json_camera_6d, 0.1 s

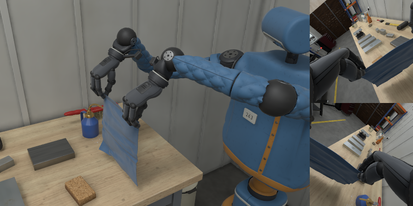R -185 -34 1039, -3 89 45, -82 23 -52, 0, tips 17 43 122, 24 56 124, 6 54 123, -13 51 121. L -64 51 878, -11 85 52, 83 -21 51, 0, tips 17 -44 122, 24 -56 125, 6 -54 124, -13 -51 121. Camera 742, 3 -89 -45
{"right": {"position": [-0.185, -0.034, 1.039], "rotation": [0.565, 0.388, -0.728, -0.825, 0.229, -0.517], "gripper": 0.000, "thumb": [0.017, 0.043, 0.122], "index": [0.024, 0.056, 0.124], "middle": [0.006, 0.054, 0.123], "ring": [-0.013, 0.051, 0.121]}, "left": {"position": [-0.064, 0.051, 0.878], "rotation": [-0.545, -0.485, 0.684, 0.832, -0.210, 0.514], "gripper": 0.000, "thumb": [0.017, -0.044, 0.122], "index": [0.024, -0.056, 0.125], "middle": [0.006, -0.054, 0.124], "ring": [-0.013, -0.051, 0.121]}}

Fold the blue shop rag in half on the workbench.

{"right": {"position": [-0.196, -0.030, 1.033], "rotation": [0.564, 0.390, -0.728, -0.825, 0.223, -0.519], "gripper": 0.000, "thumb": [0.019, 0.056, 0.116], "index": [0.023, 0.046, 0.120], "middle": [0.006, 0.052, 0.122], "ring": [-0.013, 0.052, 0.121]}, "left": {"position": [-0.075, 0.055, 0.871], "rotation": [-0.545, -0.486, 0.683, 0.831, -0.206, 0.516], "gripper": 0.000, "thumb": [0.019, -0.058, 0.116], "index": [0.023, -0.045, 0.121], "middle": [0.006, -0.050, 0.122], "ring": [-0.013, -0.051, 0.121]}}
